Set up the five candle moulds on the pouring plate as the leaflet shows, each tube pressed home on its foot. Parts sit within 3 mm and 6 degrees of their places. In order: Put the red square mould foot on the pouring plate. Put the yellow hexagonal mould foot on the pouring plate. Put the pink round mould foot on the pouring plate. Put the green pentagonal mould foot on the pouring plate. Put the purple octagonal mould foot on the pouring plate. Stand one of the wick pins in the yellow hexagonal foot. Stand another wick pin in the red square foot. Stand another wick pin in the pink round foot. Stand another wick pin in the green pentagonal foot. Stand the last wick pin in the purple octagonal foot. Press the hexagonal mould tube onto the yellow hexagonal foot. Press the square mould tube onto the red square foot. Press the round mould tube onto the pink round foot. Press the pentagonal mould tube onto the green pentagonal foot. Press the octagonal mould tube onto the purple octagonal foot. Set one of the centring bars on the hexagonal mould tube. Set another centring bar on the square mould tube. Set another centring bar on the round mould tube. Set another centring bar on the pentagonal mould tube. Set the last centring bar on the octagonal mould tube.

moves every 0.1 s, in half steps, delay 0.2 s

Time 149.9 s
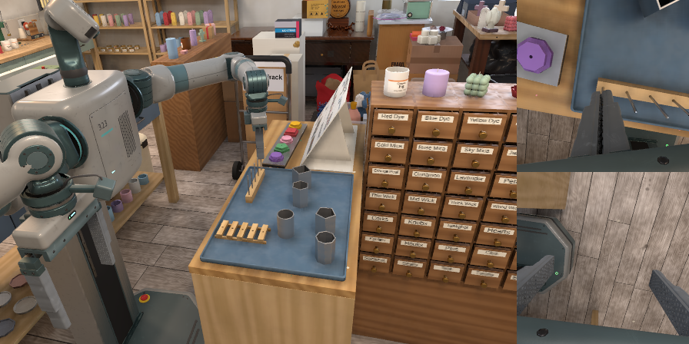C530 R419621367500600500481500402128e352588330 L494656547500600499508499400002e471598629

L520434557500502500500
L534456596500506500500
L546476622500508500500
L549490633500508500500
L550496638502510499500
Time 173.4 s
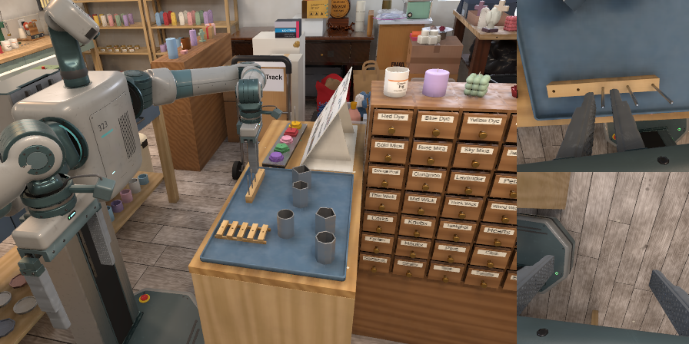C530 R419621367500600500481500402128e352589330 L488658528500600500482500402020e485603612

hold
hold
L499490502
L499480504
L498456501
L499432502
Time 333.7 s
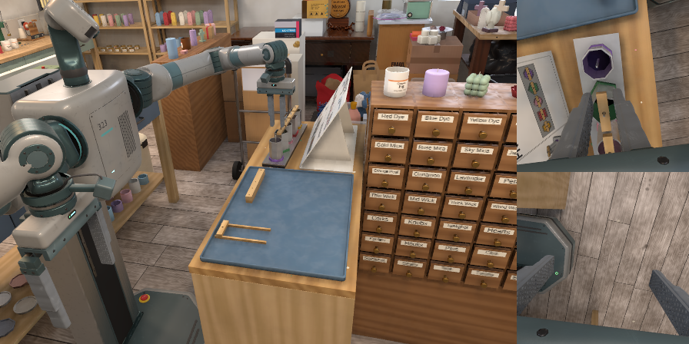C530 R419621367500600500481500402128e352588330 L510644581500600500405500532027e453595643

L446524370
L443522371498498501500e575514435
L443522373
L443522373498498499500
L443524371500498500500
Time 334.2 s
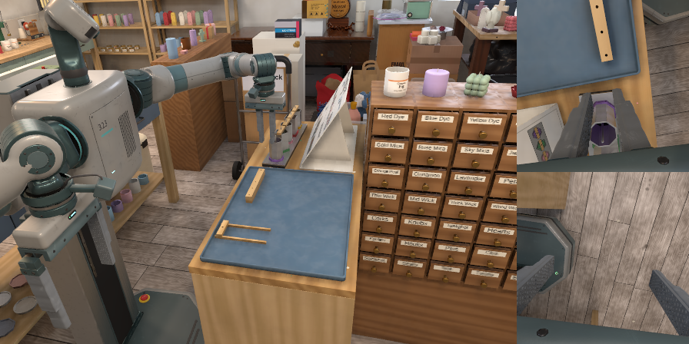C530 R419621367500600500481500402128e352589330 L499648555500600500405500530027e466598633

L445526372
L447524372499498502500
L445522372498498501500
L443522371498496501500e573502374
L442522369e570488370
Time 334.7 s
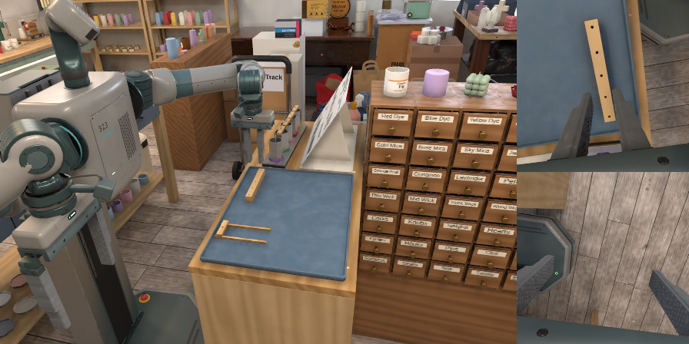C530 R419621367500600500481500402128e352589330 L489653529500600501404500529027e483602614

L446522368e564488360
L446524368498498499500
L446524368
L443526371498498499500
L442526375
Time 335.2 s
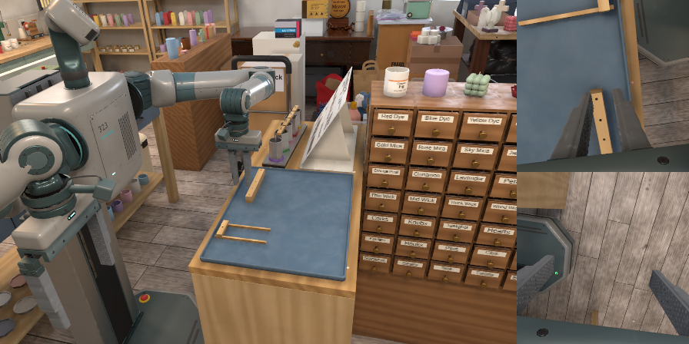C530 R419621367500600500481500402128e352590330 L478657502500600500404500527027e497602587

L446524384
L451520396500498500500
L463516414
L472516433
L481512456
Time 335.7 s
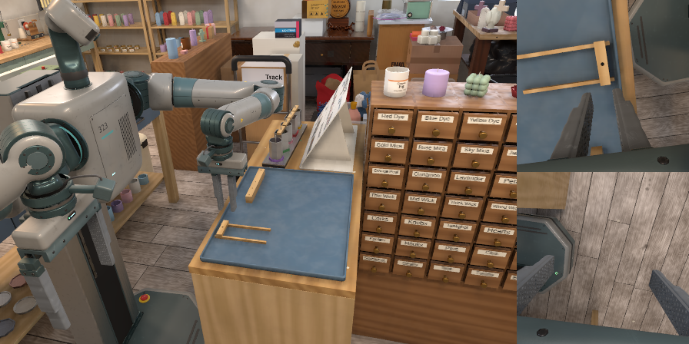C530 R419621367500600500481500402128e353590330 L468663478500600501403500526027e502606557

L488510474
hold
hold
L499500502498500499500
hold
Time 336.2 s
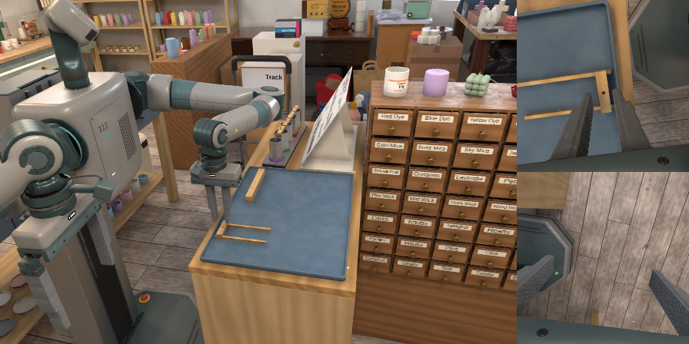C530 R419621367500600500481500402128e353590329 L465665471500600501403500526027e502607546

hold
L498498501
hold
L498500501500500500492
L497506503
L497516503
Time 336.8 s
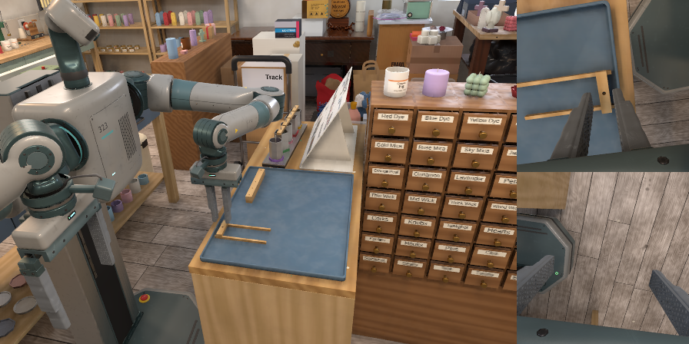C530 R419621367500600500481500402128e353590330 L465665471500600500403500526027e502608546

L497526503
L497534503
L499534504
L499530504
L499522504
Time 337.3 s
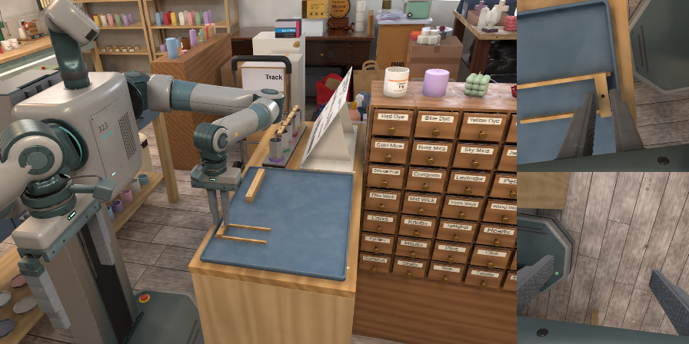C530 R419621367500600500481500402128e353590329 L464669471500600500403500526019e501610546

L498514501
L498506501
hold
hold
L499500502500500500481
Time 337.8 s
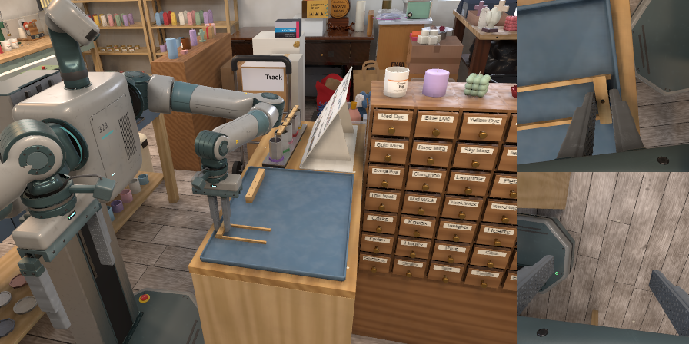C530 R419621367500600500481500402128e353590329 L464673471500600500403500526019e501613547

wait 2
L499498502
L499496502
L499486502
L500474506
L508458525
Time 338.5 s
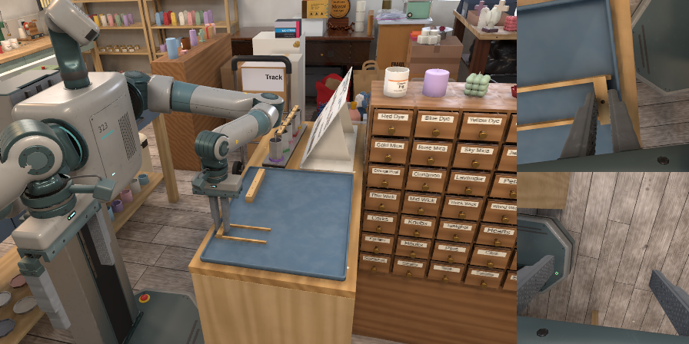C530 R419621367500600500481500402128e353590329 L464673471500600500403500526015e501613547

L518450550
L532450583500502500500
L541454610
L547462626
L546466632500502500500
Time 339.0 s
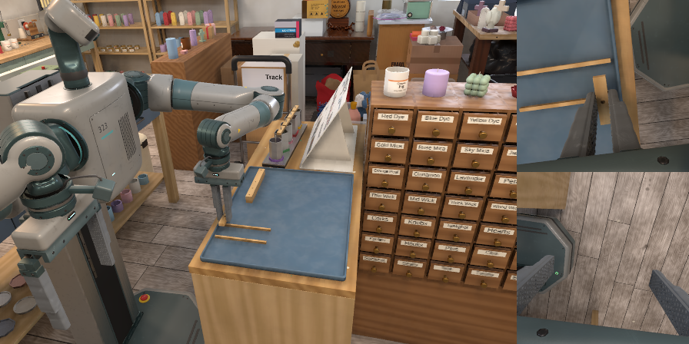C530 R419621367500600500481500402128e353590329 L467666477500600500403500526015e502608554

L545466634
L545466634500504500500
L546464632
L546464632502504501500
L548462633
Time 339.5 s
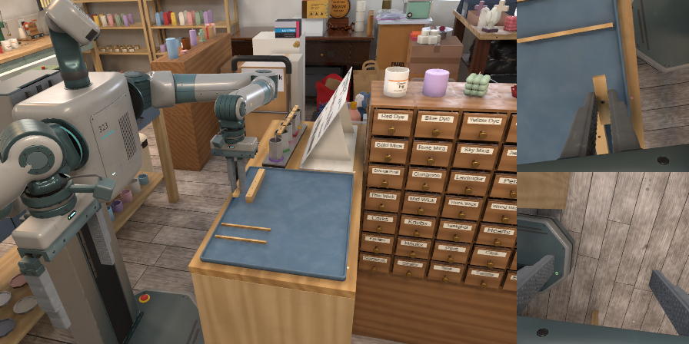C530 R419621367500600500481500402128e352590330 L477659502500600499404500527015e498603584

L548462633502504501500
L548462633e421470626
L546464632
L546464632501502498500
L544464632501504498500
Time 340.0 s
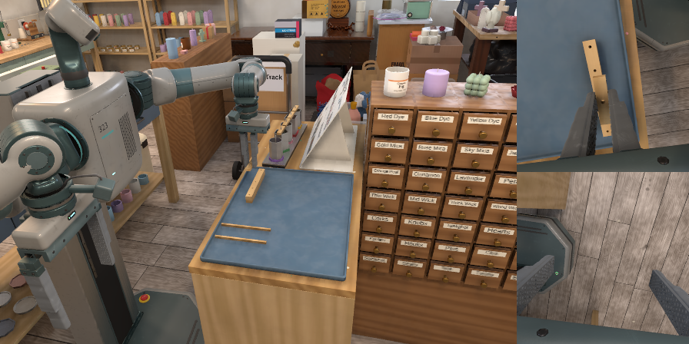C530 R419621367500600500481500402128e352590330 L487652528499600499405500530015e485598612

L546464632
L546464632
L544468623502502501500
L540474608
L531488585
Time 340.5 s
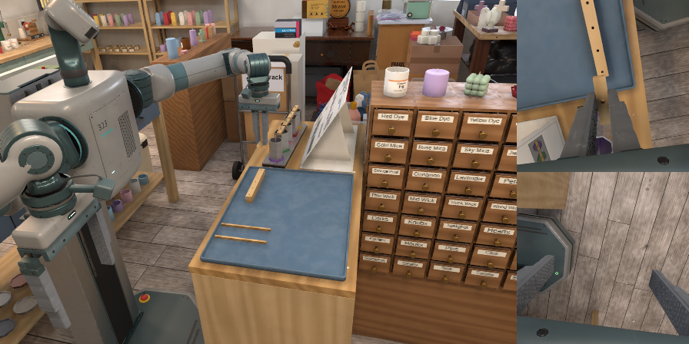C530 R419621367500600500481500402128e352589330 L496645554500600499405500532015e467594633

L523502562
L513512537
L506514518501500498500
hold
hold
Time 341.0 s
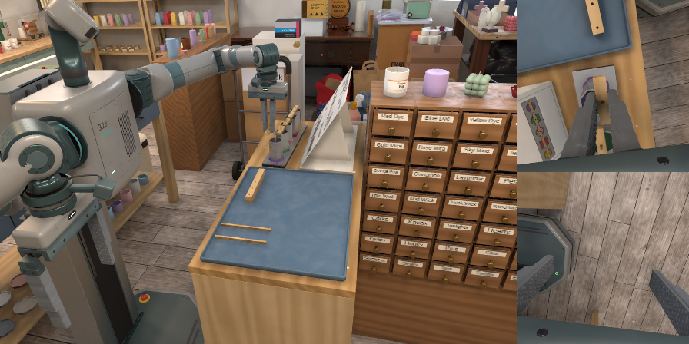C530 R419621367500600500481500402128e352589330 L503643570499600500405499532015e458593640

hold
hold
L500500500
L503500503
L507500504
L511500507
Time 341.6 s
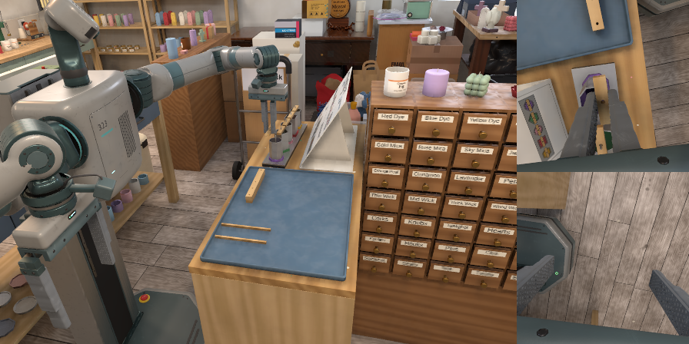C530 R419621367500600500481500402128e352589330 L503644571500600500405500532015e457594641

L513500506
L513500507
L513502506
L511502507
L511504505
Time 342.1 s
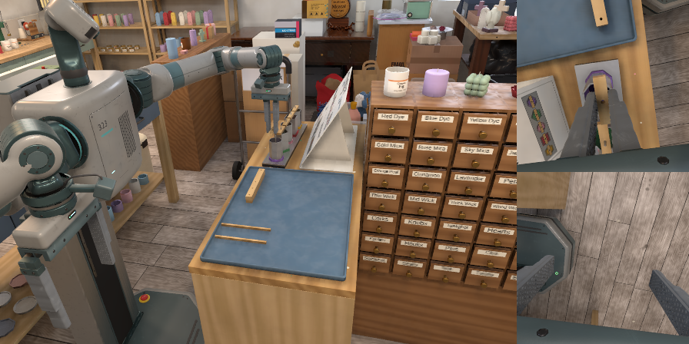C530 R419621367500600500481500402128e352589330 L506645572500600500405500532015e457594640

L509506506
L507508504
L503508503
L501508502
L499510502
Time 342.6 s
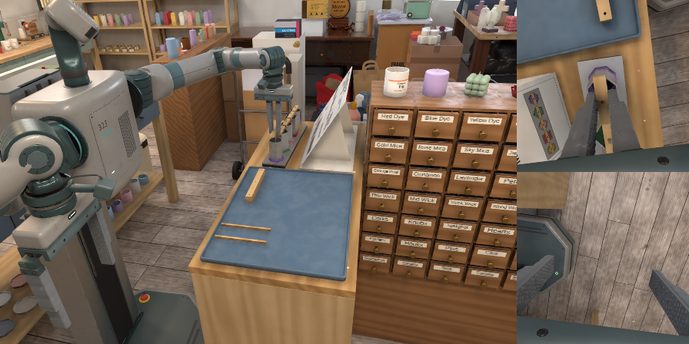C530 R419621367500600500481500402128e352589330 L508646573500600500405500532015e458594640

L498512501
L498512501
L498514501
L498512501
L498514501
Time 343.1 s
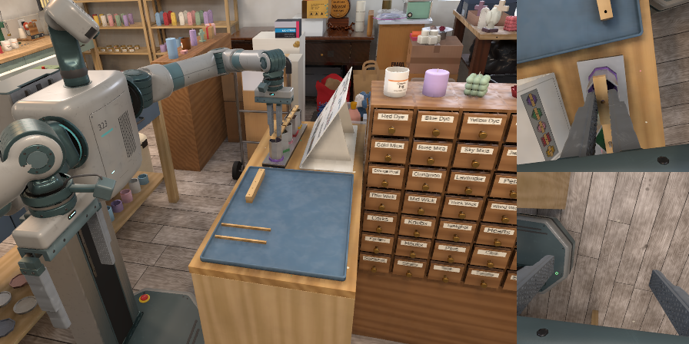C530 R419621367500600500481500402128e352589330 L508649573500600500405500532015e458595640

L498512501
L498512499
L498510499
L498510499
L498510501
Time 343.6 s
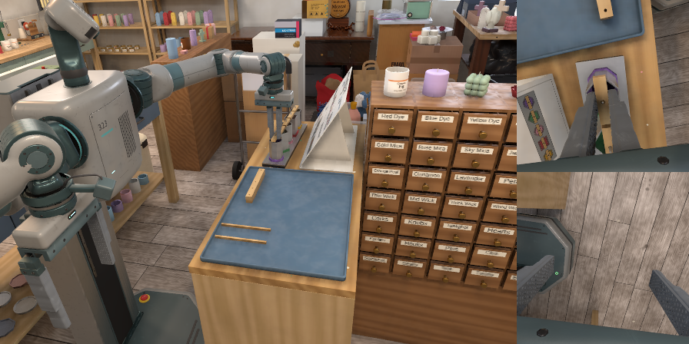C530 R419621367500600500481500402128e352589330 L508651573500600500405500532015e457596640

L498508501
hold
hold
L498502501500500500540
L498502499500500500540
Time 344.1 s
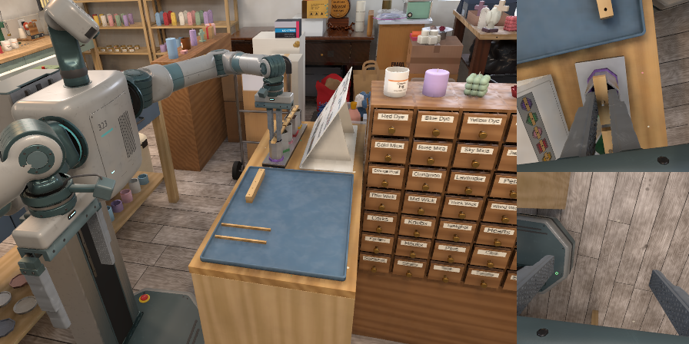C530 R419621367500600500481500402128e352589330 L508653573500600500405500532015e457597640

L498500499500500500540
L498498499500500500540
L498498501500500500540
L499498502500500500533
hold
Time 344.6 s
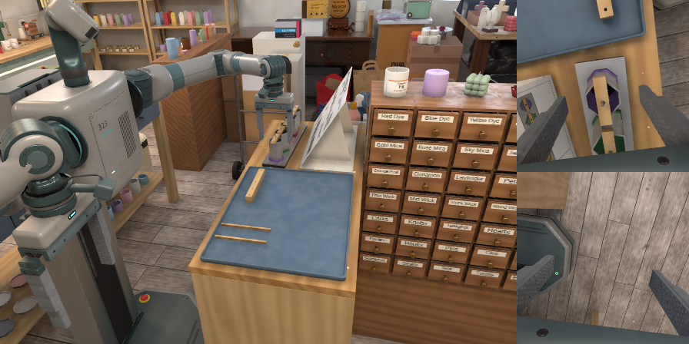C530 R419621367500600500481500402128e352589330 L508653573500600500405500532110e457597640

hold
L498494499
L498482499
L499466498
L495440488
L492418477
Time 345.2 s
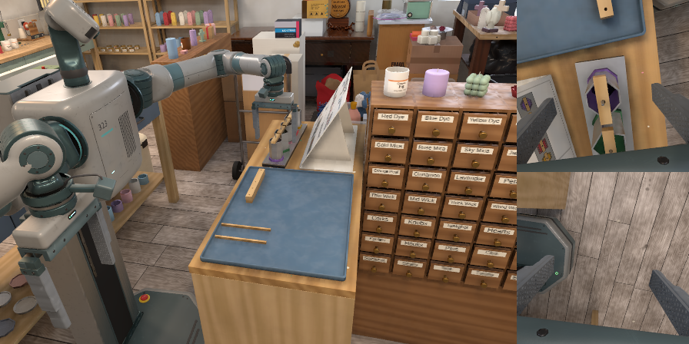C530 R419621367500600500481500402128e352589330 L508653573500600500405500532128e457597640

L483398456
L478388442
L473390437e548450461
L474402441e541438463
L478420451e529434470
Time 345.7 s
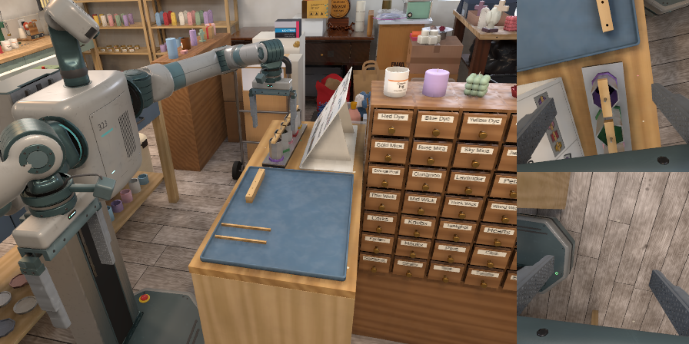C530 R419621367500600500481500402128e352589330 L507637568500600500405500532128e462592637

L483440462e521442477
L488462474
L494480484
L496492493
hold
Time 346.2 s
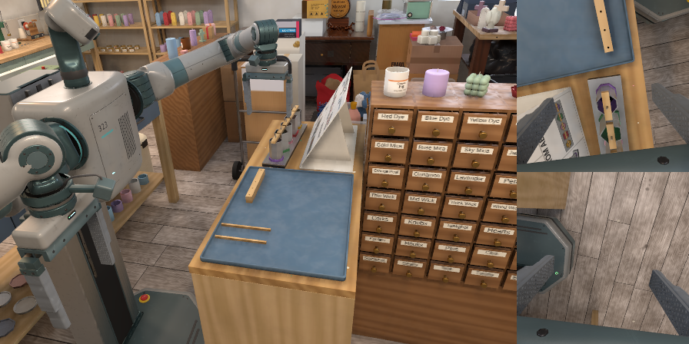C530 R419621367500600500481500402128e352589330 L503622558500600500405500532128e468581631

L498498501498500499500
L498498501
hold
hold
hold
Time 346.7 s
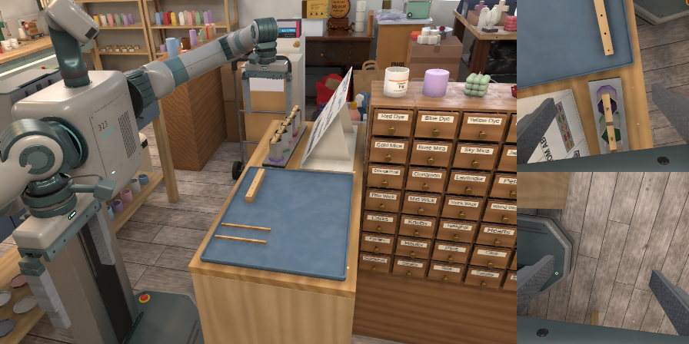C530 R419621367500600500481500402128e352589330 L503621557500600500405500532128e469580630

hold
hold
hold
hold
hold
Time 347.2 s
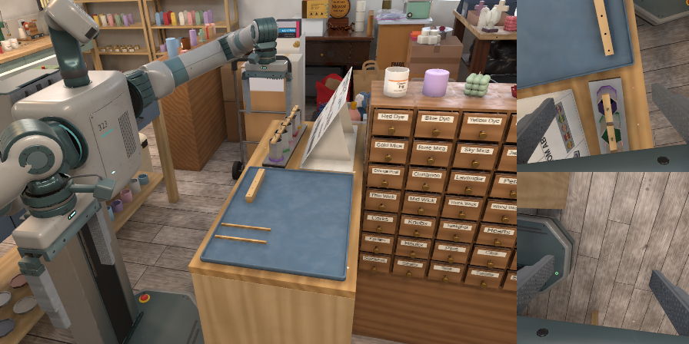C530 R419621367500600500481500402128e352589330 L503621557500600499405500532128e469580630

hold
hold
hold
hold
hold
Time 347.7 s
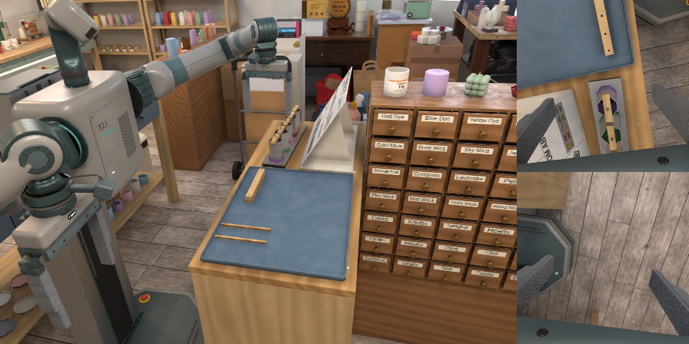C530 R419621367500600500481500402128e352589330 L503621557500600499405500532128e469580630

done
